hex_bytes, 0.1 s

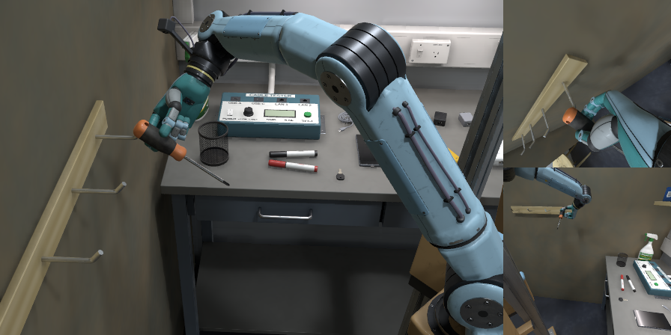R -166 646 922, -15 16 -98, -60 77 22, 23, tips 17 27 125, 23 65 124, 8 64 125, -10 43 55, -22 42 51. Camera 1064, 0 61 79, 100 0 0

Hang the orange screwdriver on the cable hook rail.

800800800800800800EAC800800800800800800800800800800800800800800800
